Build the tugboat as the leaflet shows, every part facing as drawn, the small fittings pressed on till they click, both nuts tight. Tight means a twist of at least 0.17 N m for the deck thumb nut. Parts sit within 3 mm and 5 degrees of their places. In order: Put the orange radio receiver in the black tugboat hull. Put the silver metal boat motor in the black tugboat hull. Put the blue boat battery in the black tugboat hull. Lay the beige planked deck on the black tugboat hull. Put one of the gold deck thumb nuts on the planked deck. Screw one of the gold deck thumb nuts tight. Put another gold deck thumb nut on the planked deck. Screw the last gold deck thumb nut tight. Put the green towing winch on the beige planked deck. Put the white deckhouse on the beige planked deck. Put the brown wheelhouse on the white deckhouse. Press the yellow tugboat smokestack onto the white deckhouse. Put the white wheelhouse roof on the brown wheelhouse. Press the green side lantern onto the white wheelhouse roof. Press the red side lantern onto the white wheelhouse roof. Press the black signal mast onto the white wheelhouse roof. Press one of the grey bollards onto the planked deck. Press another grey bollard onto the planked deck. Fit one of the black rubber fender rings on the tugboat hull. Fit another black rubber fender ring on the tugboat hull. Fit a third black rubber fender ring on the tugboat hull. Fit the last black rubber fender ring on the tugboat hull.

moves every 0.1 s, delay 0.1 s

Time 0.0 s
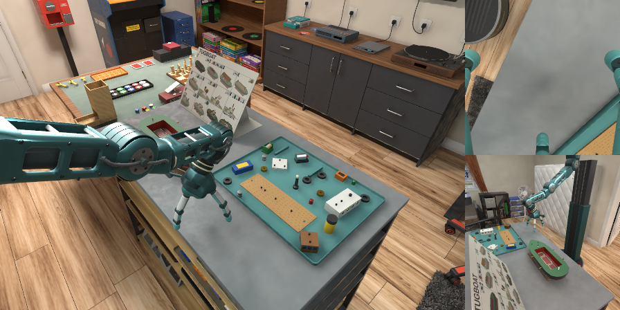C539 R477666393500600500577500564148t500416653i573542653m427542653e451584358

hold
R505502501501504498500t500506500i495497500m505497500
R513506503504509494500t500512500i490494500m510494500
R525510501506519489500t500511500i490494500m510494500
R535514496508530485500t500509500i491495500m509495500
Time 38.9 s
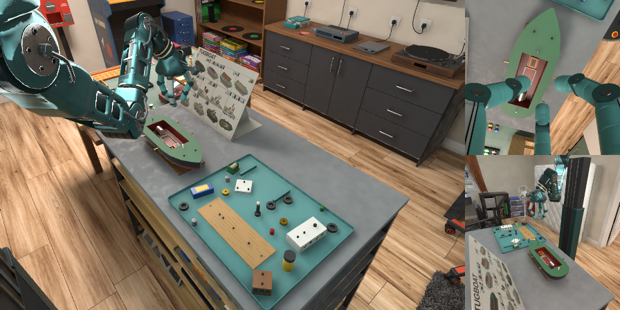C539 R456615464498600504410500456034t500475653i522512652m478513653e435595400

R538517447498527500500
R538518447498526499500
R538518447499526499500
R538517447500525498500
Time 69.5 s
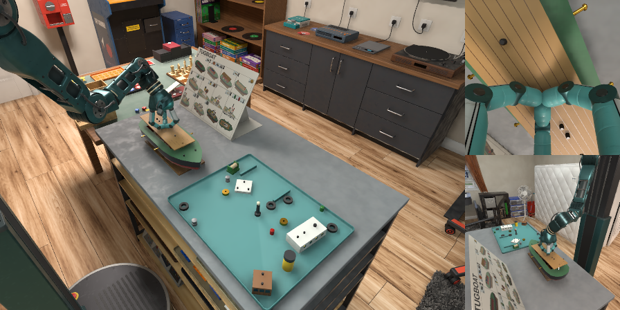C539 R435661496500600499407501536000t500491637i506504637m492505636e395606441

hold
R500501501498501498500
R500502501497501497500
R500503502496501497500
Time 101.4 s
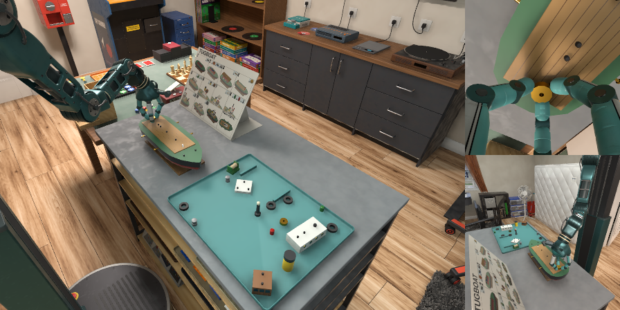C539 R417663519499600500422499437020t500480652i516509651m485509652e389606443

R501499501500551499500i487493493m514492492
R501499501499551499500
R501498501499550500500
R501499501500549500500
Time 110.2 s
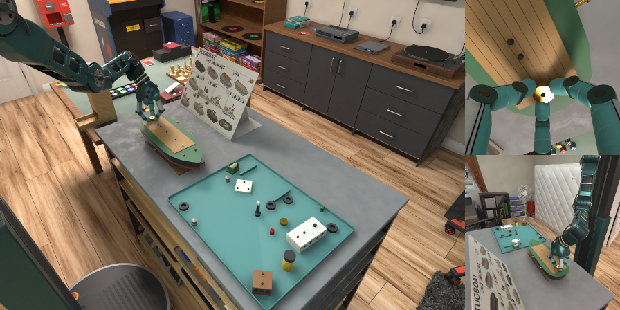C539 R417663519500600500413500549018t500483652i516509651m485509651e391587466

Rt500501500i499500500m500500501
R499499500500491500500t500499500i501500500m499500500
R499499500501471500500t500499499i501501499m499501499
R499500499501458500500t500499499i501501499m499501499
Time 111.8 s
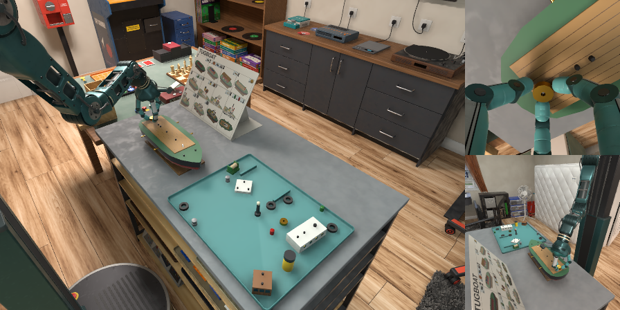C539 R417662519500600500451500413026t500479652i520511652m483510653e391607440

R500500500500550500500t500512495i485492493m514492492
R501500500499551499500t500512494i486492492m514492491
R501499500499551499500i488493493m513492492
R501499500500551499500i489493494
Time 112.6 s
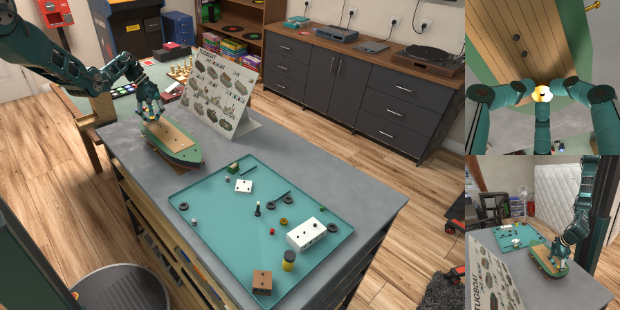C539 R417663519500600500405499532018t500482651i515509650m486508651e390593460

R500498499499526500500t500504499i496497498m505497498
R500498499500508500500t500499500i500500501m499500500
R500499499500485500500i501500500
R500500499500466500500
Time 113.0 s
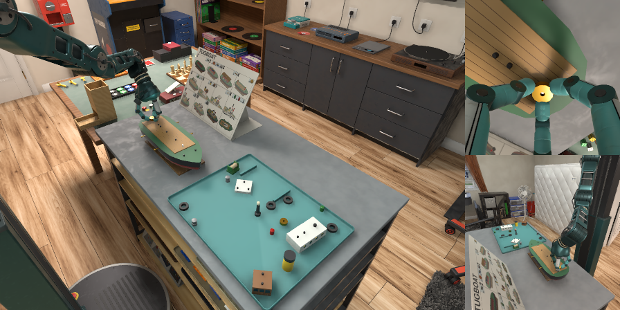C539 R417663519500600500424500565020t500481652i516509651m485509651e392583469

R499500499500455500500
R499500499500451500500
R500500500501449500500i499499499
R501500500501449500500
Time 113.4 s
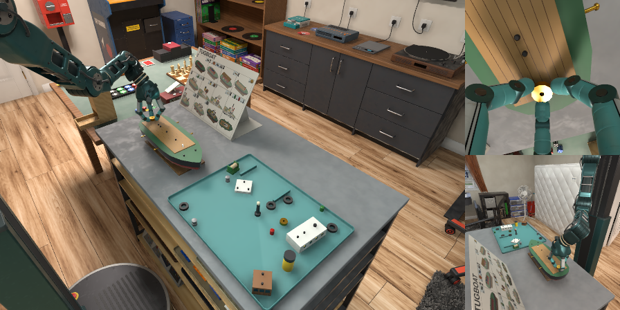C539 R417663519500600499401500513022t500480651i517510651m484509651e389596457

R500500499500449500500m502499499
R500500499500450500500
R501501499501450501500t500501500
R501500500501449501500
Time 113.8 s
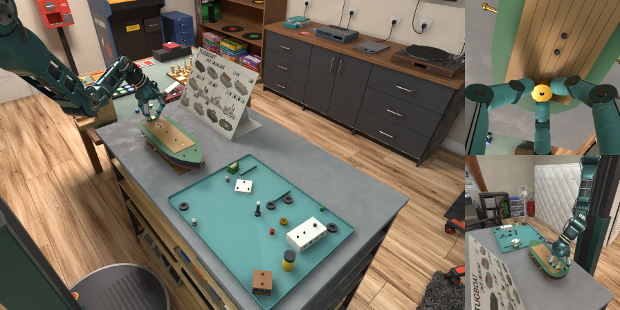C539 R416663519500600499417499444022t500480651i517510651m484509651e389605445

R501500500501462500500i498499500
R501500500501482499500t500502499
hold
Rt500500499i498499499m503498499
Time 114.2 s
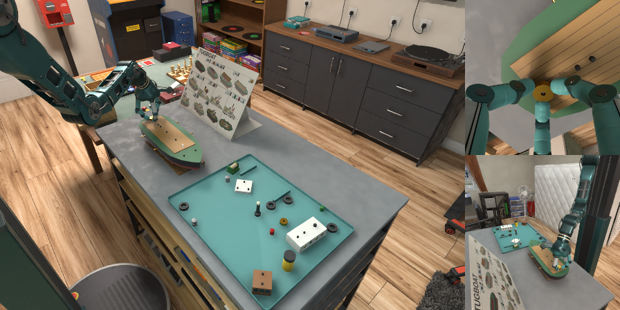C539 R417662519500600500456500410022t500481651i517510651m484509651e391607440

R501500500500500501500t500499500
Rt500500501
Rt500500502i502501501m499501501
R501501499499502500500t500502501m498501501
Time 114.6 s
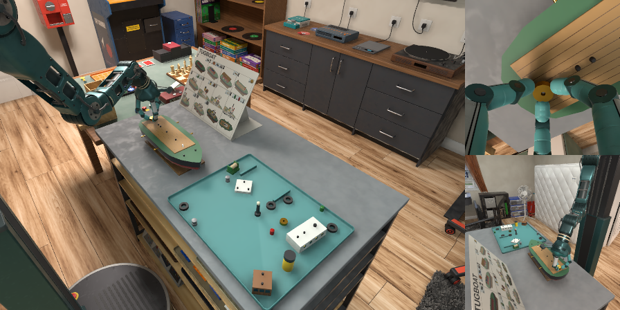C539 R417662519500600500457500410022t500480651i517510651m484509651e391607440

R501501499499508500500t500504501
R500501499499524500500t500502499i498499499m503498499
R500501499500540500500t500505497i493496497m509495496
R499500499500549500500t500507496i491495496m510494495
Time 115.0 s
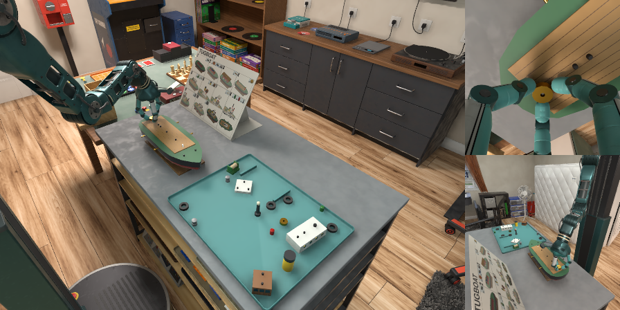C539 R417663519499600499437499422023t500481653i518510651m483510652e390606442

R500499500500551500500t500509496i491495496m510494495
R500499500499551499500t500509496i491495496m511493494
R500499501499550499500t500510495i490494495m513492493
R500499501499551499500t500511494i489493494m515491492
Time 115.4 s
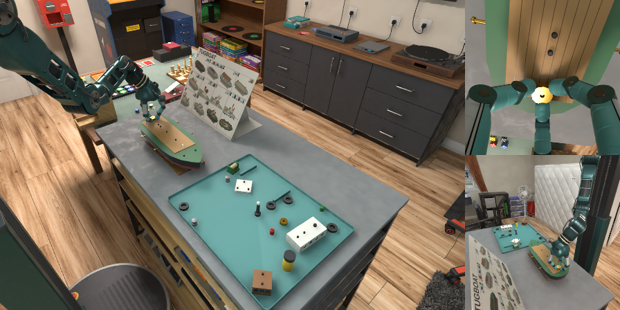C539 R417663519499600500403499475019t500482652i515509650m484509651e389602450

R500499501500550500500t500511495m514491492
R500499501500546500500m514491492
R500499501500542500500t500510495m513492493
R500499501500529500500t500505498i495497497m507496497
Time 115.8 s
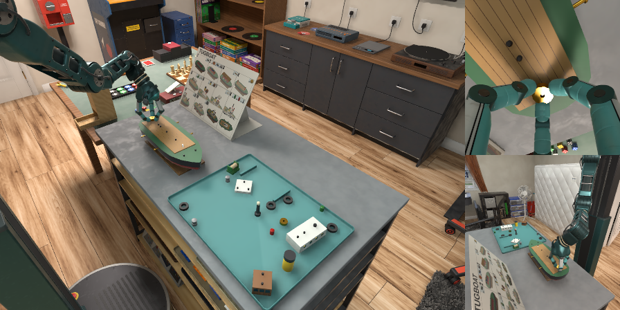C539 R417663519499600500410499544018t500483651i515509650m484509651e390591463

R500499500500512500500t500499500i500500501m500500501
R500499501500490501500i501500500m499500500
R500499501500470501500t500499500i501500500m499501500
R500500500500457500500
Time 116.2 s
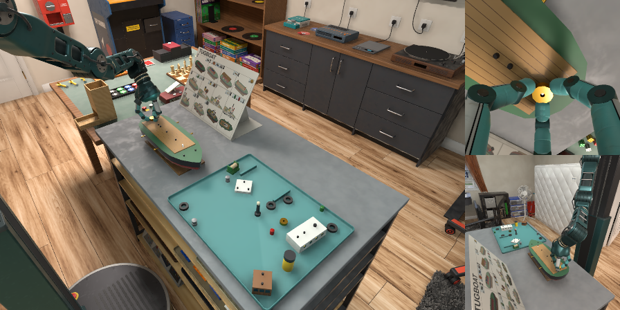C539 R417663519499600500420500560021t500481652i516509651m483510652e392585468

R500500499500451500500
R500500499501450500500
R500500499501449500500
R500501499501449500500i499499499
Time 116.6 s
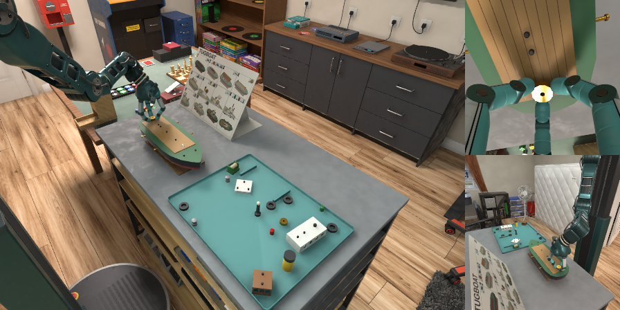C539 R417662519499600499400499499023t500480652i517510651m483510652e389599454

R500501500500449500500t500501499
R500501500500450500500
R500500500501450501500
R501500500501460501500t500498501i503502502m503498501
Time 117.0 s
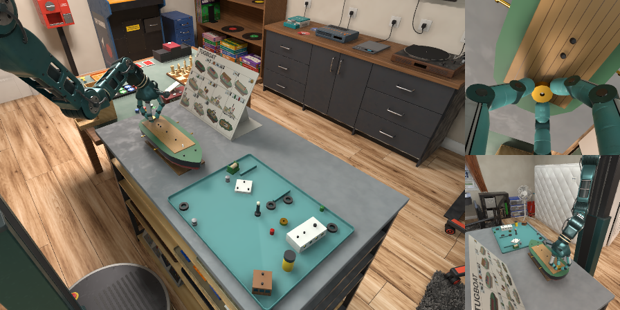C539 R417663519500600499433499426023t500480652i517510651m483510652e390607442

R501500500501480500500
R500500499500505500500
R500501499500529500500t500503499i496498499m504497498
R500501500500544500500t500509497i489494495m510494494
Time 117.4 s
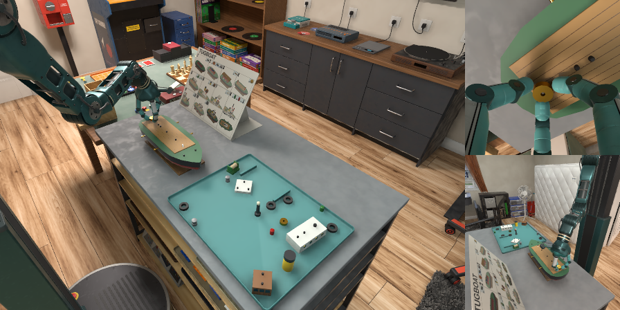C539 R417663519499600499446499416025t500479652i520511652m484509653e390607441

R501500500499550499500t500513494i484491491m516491490
R501499500499551499500i487493493
R501499500500551499500
R501499500500551500500
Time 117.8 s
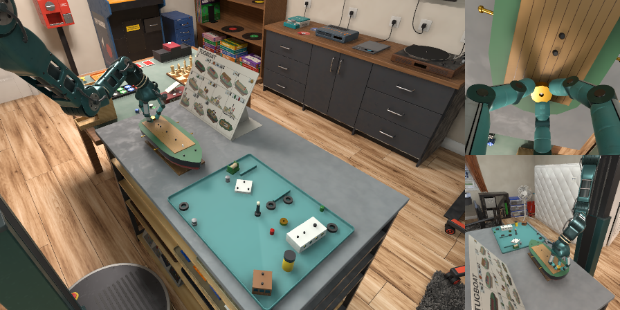C539 R417663519499600499407499463018t500481651i515509650m486508652e389603448

R501499500499551500500m514492492
R501499500499549500500
R501499500499545500500
R501499500499540500500t500508496i491495495m511493493
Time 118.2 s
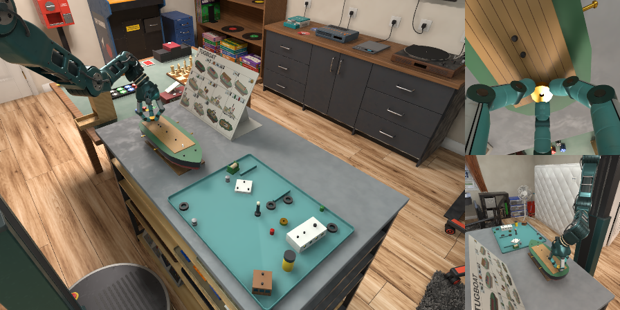C539 R417663519499600500409499541018t500482651i515509651m486508652e391589464

R501498499499524500500t500503499i496498499m504497498
R501498499500506500500t500499500i501500500m499500500
R501499499500483501500m499501500
R500500499500465501500t500499500i500500499
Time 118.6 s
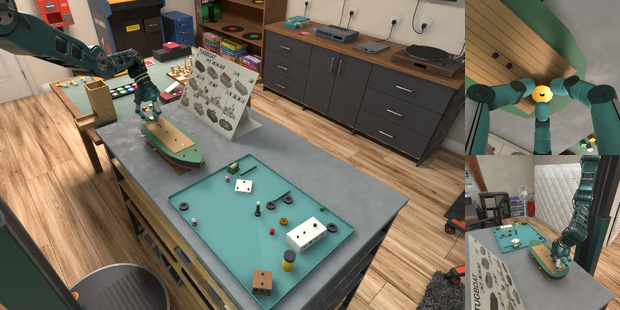C539 R417663519500600499424501564021t500481652i517510651m485509652e392583469

R500500499501454501500
R499500499501450501500
R499501500501449500500
R499501500500449500500m502499499
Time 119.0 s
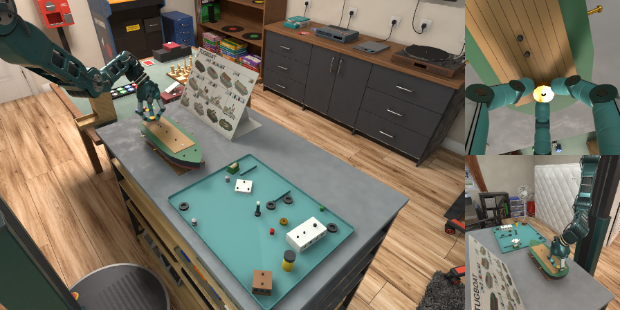C539 R417662519499600499401499511023t500480652i517510651m483510652e389597457

R499500500501449500500m502499499
R500500500501449501500t500501500
R500501499501449501500m502499500
R500500500501450501500i499499500
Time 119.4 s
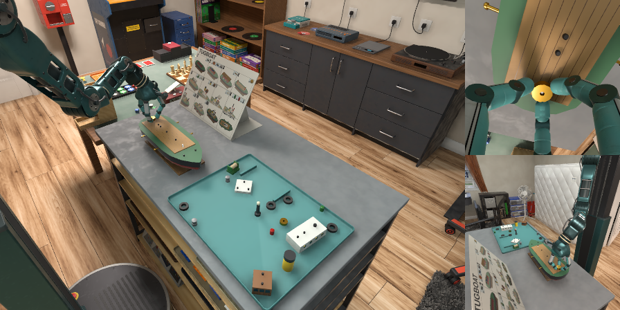C539 R417663519499600499418499442023t500480652i517510651m483510652e389605445

R501500500502464500500
Rt500501499m502499499
hold
Ri499499500
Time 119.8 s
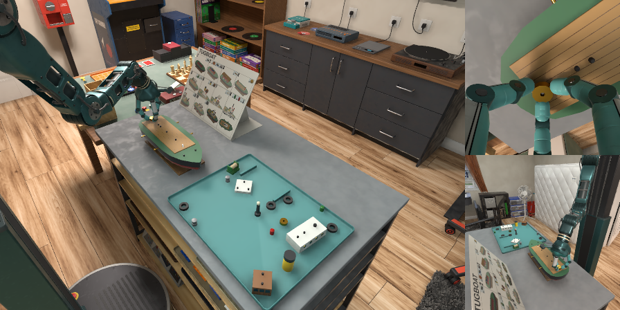C539 R417663519500600500456500410022t500480652i517510651m484509652e391607440

hold
Ri498499500
hold
R501500499499499500500i498499499
hold
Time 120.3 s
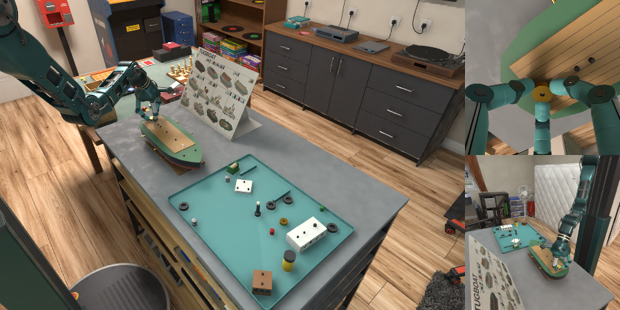C539 R417663519500600500456500410022t500480651i516509651m484509652e391607440

hold
R500500499501502500500t500498501i501501501m502499499
R499500499501507500500t500502500i497499500m505497498
R499500499500523500500t500505498i493496497m509495496
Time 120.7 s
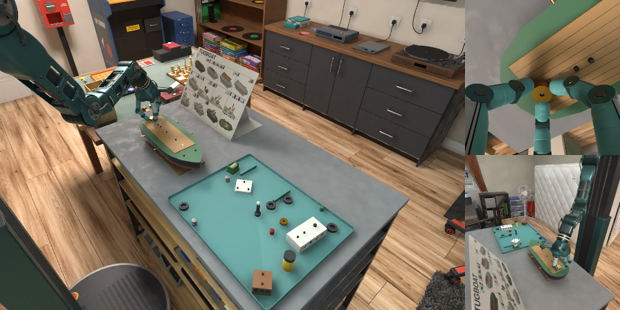C539 R417663519500600500455500411022t500479652i516509651m484509652e391607440

R500500500500540500500
R500500501500549500500t500507497i493496496m509495495
R500499501500551500500t500508497i492495496m511494494
R500499501500551500500t500509496i490494495m513493493
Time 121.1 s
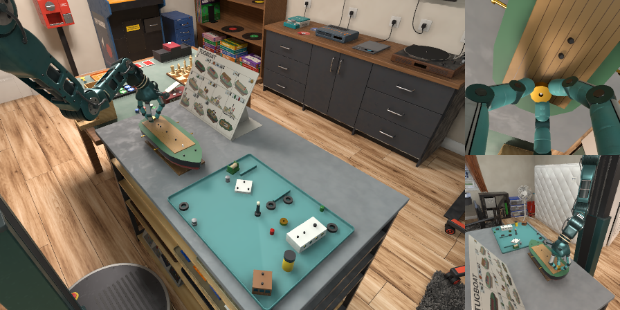C539 R417663519499600500414499449019t500481651i515509651m485509652e389606444

R500499501500551500500t500510496i489493494m514492492
R501499501499551500500i488493494m515491492
R501499501499551500500
R500499500499548499500i488493493
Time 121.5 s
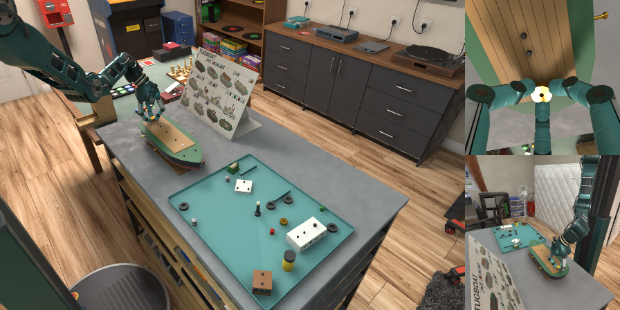C539 R417663519499600500404499528018t500482651i515508651m485509651e389594459

R501499500500545500500t500508496i489494494m514492493
R501499500500531500500t500504498i495497497m506496497
R501499500500511500500t500499500i501500500m499500500
R501499500500487500500
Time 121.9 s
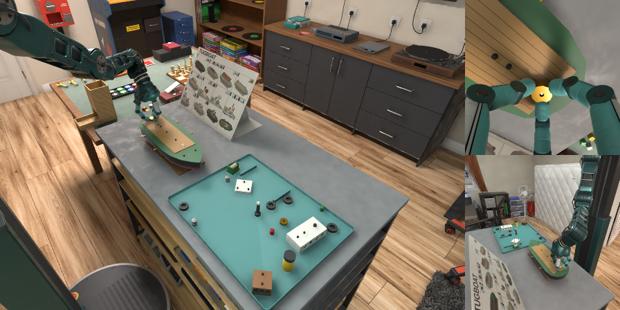C539 R417663519500600500425500566020t500481651i516509651m484509652e392584469

R501500500500466501500t500499500m499500500
R500500499500454501500
R500500499500450500500i499500500
R500500499501449499500t500501500
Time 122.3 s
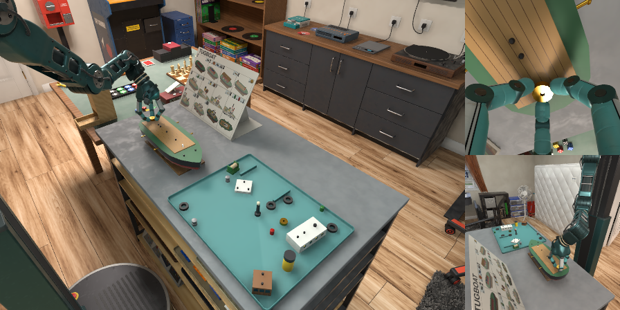C539 R417662519499600500401499515023t500480651i517510651m483510652e389596457

R500501500501448500500m501499499
R500501500501448500500i499499499
R500500500501449500500
R500500499501449500500
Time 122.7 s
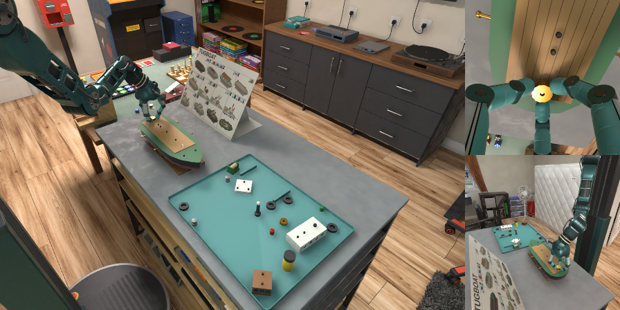C539 R417663519500600500412499452022t500480652i516509651m483510652e389603447

R500500500501449500500t500498501i502501501m499501501
R500500500501463500500t500503499i496498499m505497498
Rt500509497i490494496m511494495
R500501500500510500500t500513494i485491492m515491491
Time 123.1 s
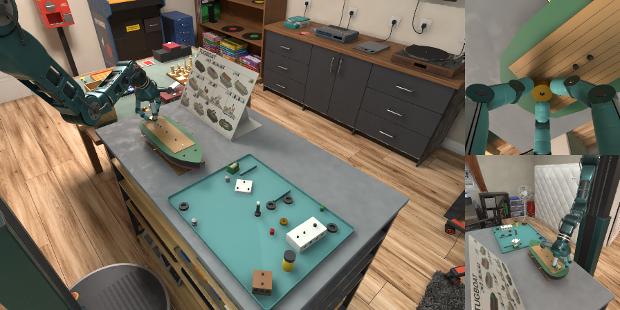C539 R417662519500600500455500411021t500480652i516509651m484509652e391607440

R500501499500534500500t500507497i491495496m509495496
R500500499500547500500
R500500499500551500500t500507497m509495496
R500500500499552500500t500509496i489494494m511494494
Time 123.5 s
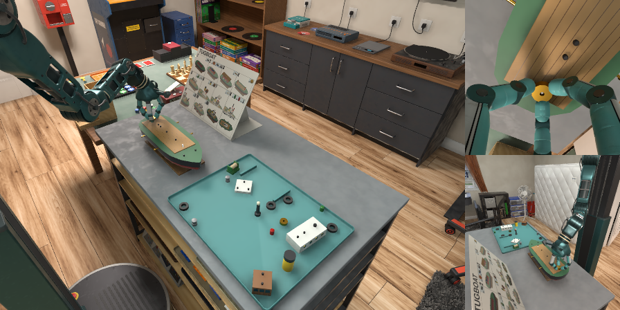C539 R417663519499600501419500442019t500481651i515509651m485509651e389606443

R500500500499551500500t500510495i488493493m513493493
R500500500499551500500t500511495i487493493m513492493
R500500500500551500500
R500500500500550500500
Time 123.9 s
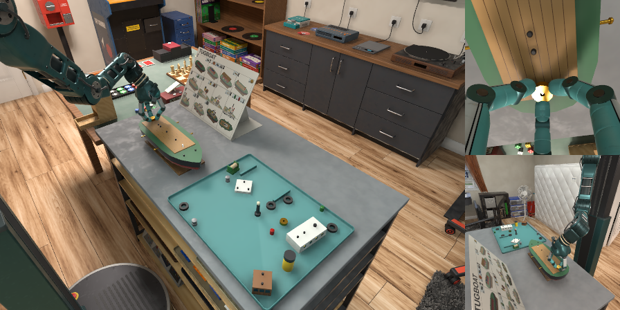C539 R417663519499600500401499512019t500482651i515509651m485509651e389599454

R500500500499547500500
R500500500499538500500t500506497i492495496m508495496
Rt500501500i499499500m501499500
R500500499500496500500t500499500i501500500m499500500
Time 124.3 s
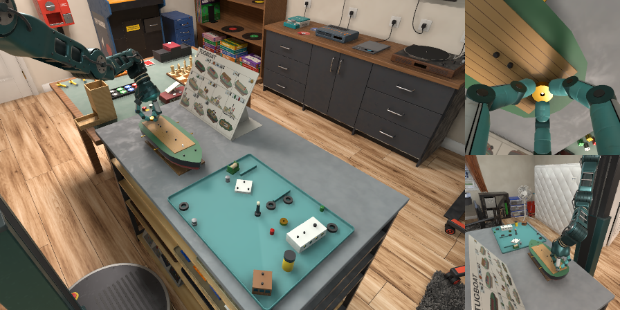C539 R417663519500600500425500566019t500481651i516509651m485509651e392583469

R500500499500474500500
R500500499500458500500
R500500500500450500500
R500500499500448500500
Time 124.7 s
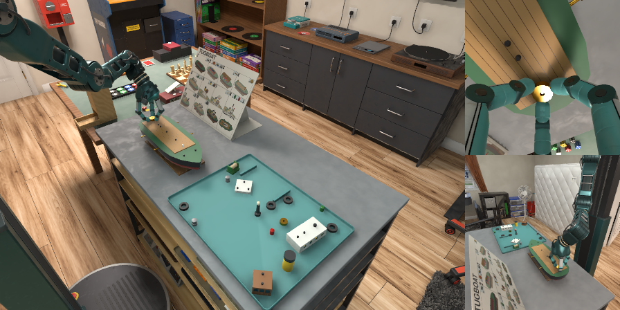C539 R417663519499600500405499531022t500480651i517510651m483510652e390592462

R500500500501448500500
R500500500501449500500
R500500499501449500500
R501500499501449500500
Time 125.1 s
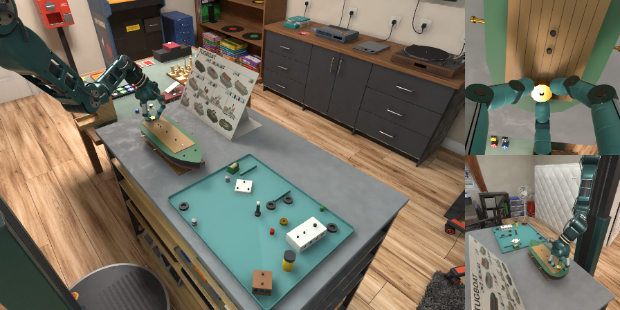C539 R417663519499600499409499459022t500480651i516509651m483510651e388603449

R501500500501449500500
R500500500501455499500
R500500500501473499500t500502499
hold
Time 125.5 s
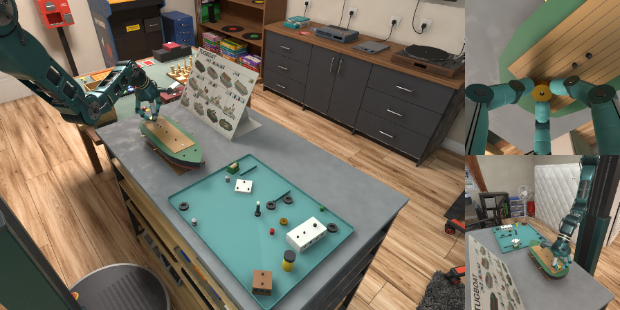C539 R417663519500600500456500410022t500480651i516509651m483510651e391608439

R501500500
hold
Ri497498499m503498499
R501500500500501501500t500507497i490494495m510494495
R501500500500502501500t500512495i484491491m517490491
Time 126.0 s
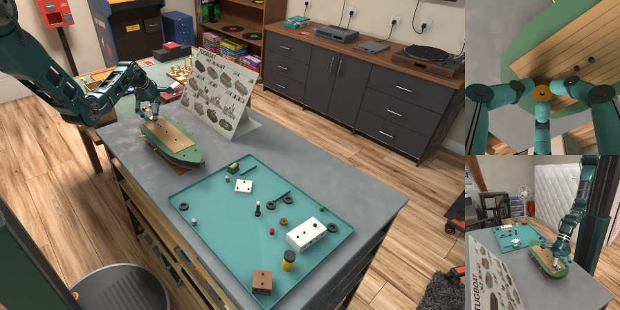C539 R417663519500600500456500410020t500481651i516509651m484509651e391608439

Rt500512495
R500500501499503499500t500512495i485491492m517490491
R501500501500509499500t500514494i482490490m519489489
R501499501500515500500t500516492i480488487m521488487
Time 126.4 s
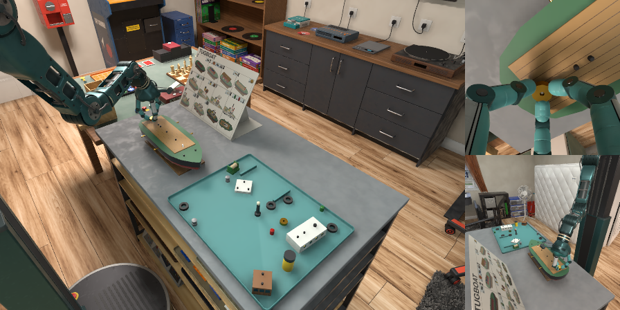C539 R417663519500600500451500413018t500482651i515509651m485509651e390607440

R501500500500518500500t500517491i478487485m523487485
R501500501500518500500i478488486
R501499501500518500500
R501499501500518500500m522487485
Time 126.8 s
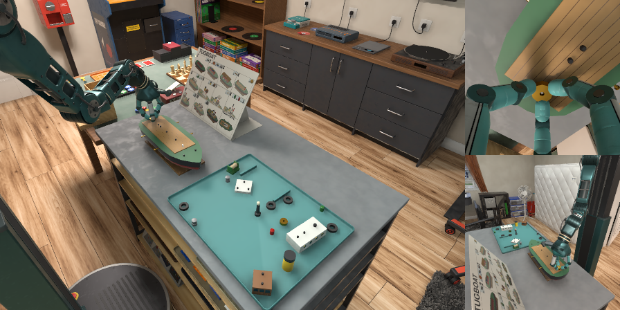C539 R417663519499600500433500426018t500482651i515508650m485509651e390607441

R501500501500519500500
R501500500500519500500
R501499500500518500500
R501499500499518499500
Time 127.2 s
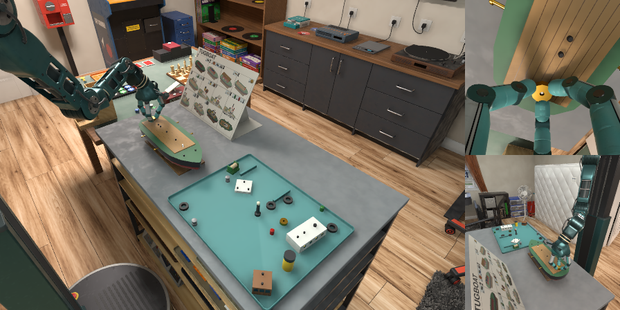C539 R417663519499600501415500447018t500482651i514508650m485509651e389605444

R501500500499518499500
R501500500500518500500
R501499500500518500500
R501499500499518500500
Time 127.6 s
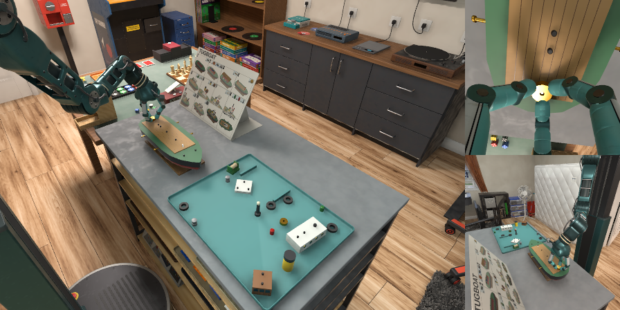C539 R417663519500600501405500470018t500482651i515508650m485509651e388603448

R501500500499518500500
R501500500500518500500
R501499500500518500500
R501499500500518500500
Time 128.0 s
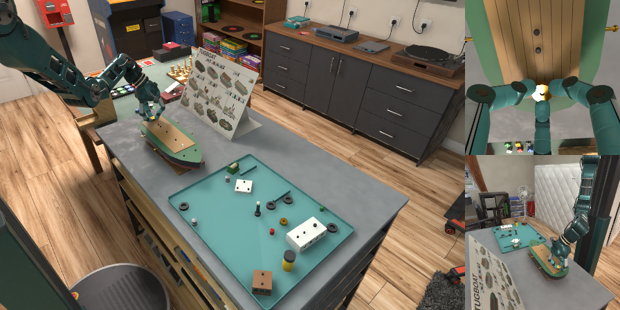C539 R417663519500600500400500499018t500482651i515508650m485509651e389599454

R501500500500519500500
R501500500500519500500
R501499500499518500500
R501499499499518501500
